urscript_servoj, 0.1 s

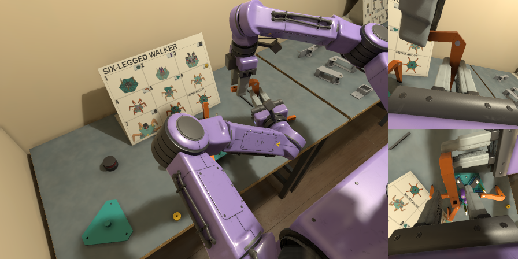R joints 107 25 93 84 -30 -128 36, 518 -71 254, 0 -1 -100, -94 34 0, 44. L joints 106 3 65 115 -143 -106 -15, 489 -129 215, 94 -35 0, -34 -92 22, 15. Torso joints 692. Base. Camera 100 361 745, 54 -34 -77, -55 -83 -2
servoj([1.8633, 0.4306, 1.6244, 1.4581, -0.5303, -2.2267, 0.6318]) # right
rq_move(135) # right
servoj([1.8426, 0.0481, 1.1274, 2.0030, -2.4940, -1.8447, -0.2695]) # left
rq_move(213) # left
set_torso([0.692])
set_base([0.000, 0.000, 0.0000])

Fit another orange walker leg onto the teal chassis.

servoj([1.8632, 0.4318, 1.6240, 1.4599, -0.5297, -2.2262, 0.6322]) # right
rq_move(233) # right
rq_move(235) # left
set_base([0.000, 0.000, -0.0001])
